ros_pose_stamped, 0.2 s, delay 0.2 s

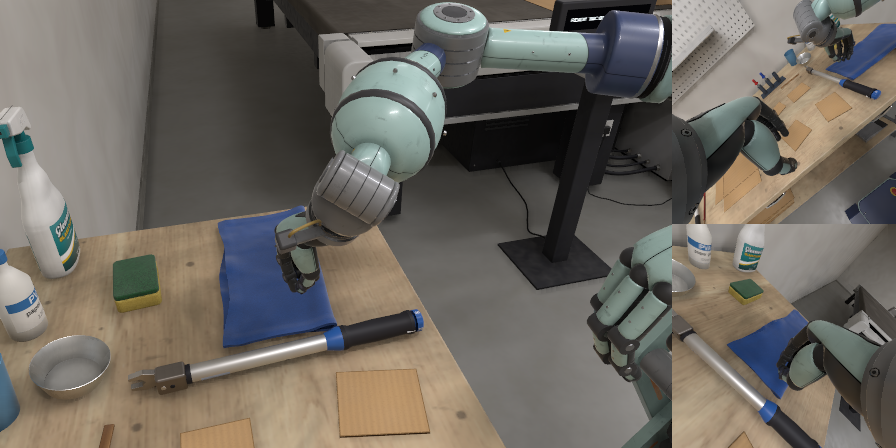R 625 -200 95, 1 0 -100, 29 -96 1, 0, tips 15 47 119, 21 55 123, 4 55 122, -12 59 121. L 398 104 236, -1 0 -100, -98 17 1, 38, tips 15 -20 124, 21 -73 125, 4 -74 125, -13 -74 122. Camera 714 343 555, -20 -81 -55, -97 25 -1
right_pose: {position: {x: 0.6255, y: -0.2002, z: 0.0951}, orientation: {x: 0.989, y: 0.145, z: 0.005, w: 0.002}}
right_gripper: {position: 0.0000}
right_thumb: {thumb_x: 0.0154, thumb_y: 0.0468, thumb_z: 0.1190}
right_index: {index_x: 0.0208, index_y: 0.0555, index_z: 0.1231}
right_middle: {middle_x: 0.0042, middle_y: 0.0553, middle_z: 0.1224}
right_ring: {ring_x: -0.0119, ring_y: 0.0589, ring_z: 0.1207}
left_pose: {position: {x: 0.3983, y: 0.1036, z: 0.2359}, orientation: {x: 0.643, y: -0.766, z: -0.003, w: 0.001}}
left_gripper: {position: 0.0381}
left_thumb: {thumb_x: 0.0149, thumb_y: -0.0201, thumb_z: 0.1244}
left_index: {index_x: 0.0208, index_y: -0.0731, index_z: 0.1254}
left_middle: {middle_x: 0.0037, middle_y: -0.0735, middle_z: 0.1251}
left_ring: {ring_x: -0.0126, ring_y: -0.0740, ring_z: 0.1215}

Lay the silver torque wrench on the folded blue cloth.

right_pose: {position: {x: 0.6280, y: -0.2195, z: 0.0952}, orientation: {x: 0.978, y: 0.211, z: 0.005, w: 0.004}}
right_gripper: {position: 0.0025}
right_thumb: {thumb_x: 0.0149, thumb_y: 0.0384, thumb_z: 0.1243}
right_index: {index_x: 0.0207, index_y: 0.0572, index_z: 0.1253}
right_middle: {middle_x: 0.0039, middle_y: 0.0539, middle_z: 0.1256}
right_ring: {ring_x: -0.0124, ring_y: 0.0550, ring_z: 0.1217}
left_pose: {position: {x: 0.3986, y: 0.1034, z: 0.2362}, orientation: {x: 0.643, y: -0.766, z: -0.003, w: 0.001}}
left_gripper: {position: 0.0383}
left_thumb: {thumb_x: 0.0148, thumb_y: -0.0202, thumb_z: 0.1243}
left_middle: {middle_x: 0.0038, middle_y: -0.0729, middle_z: 0.1248}
left_ring: {ring_x: -0.0125, ring_y: -0.0737, ring_z: 0.1211}
